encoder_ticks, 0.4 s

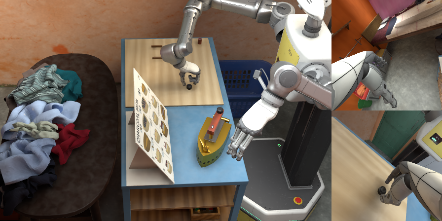R joints 83 46 -86 103 123 -91 -116, 509 -147 43, 1 0 -100, -100 -10 -1, 22, tips 14 24 134, 16 78 136, 7 47 80, -11 43 71. L joints 54 117 -25 109 92 -91 57, 460 603 467, 0 0 -100, -77 -64 0, 104, tips 9 10 133, 25 -112 135, 7 -113 135, -11 -113 131. Torso joints 631. Base. Camera 797 1433 1446, -8 -70 -71, -100 8 3
2997,2572,1069,3222,3446,1014,727,22,14,24,134,16,78,136,7,47,80,-11,43,71,2666,3380,1764,3286,3090,1014,2692,104,9,10,133,25,-112,135,7,-113,135,-11,-113,131,631,0,0,2048

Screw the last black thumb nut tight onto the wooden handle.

2984,2560,1054,3209,3435,1028,714,22,14,24,134,16,77,136,7,47,80,-11,44,71,2666,3381,1763,3287,3090,1016,2692,104,9,10,133,25,-112,135,7,-113,135,-11,-113,131,631,0,0,2048
